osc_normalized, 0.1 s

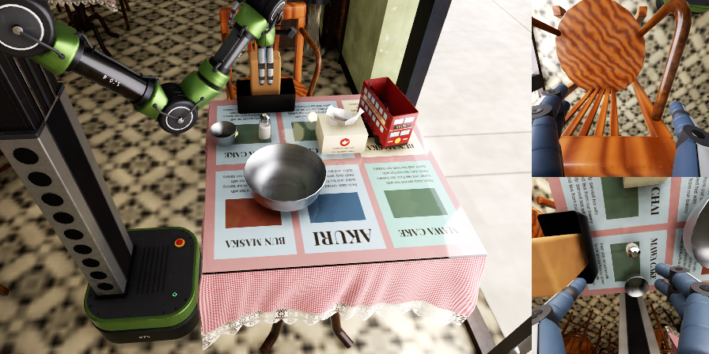R 556 48 225, 0 1 -100, -1 -100 -1, 89, tips 0 -54 145, 12 52 146, -12 52 147. L 529 684 84, 0 0 -100, -100 0 0, 126, tips 0 75 145, 12 -74 147, -12 -74 147. Camera 485 -945 813, 5 69 -72, 100 -7 0

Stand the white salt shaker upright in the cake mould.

[0.000, -0.040, -0.088, 0.000, 0.000, 0.000, -0.42, 0.000, 0.000, 0.000, 0.000, 0.000, 0.000, 0.000, 0.000, 0.000, 0.000, 0.000, 0.000, 0.000, 0.000, 0.000, -1.00, 0.000, 0.000, 0.000, 0.000, 0.000, 0.000, 0.000, 0.000, 0.000]
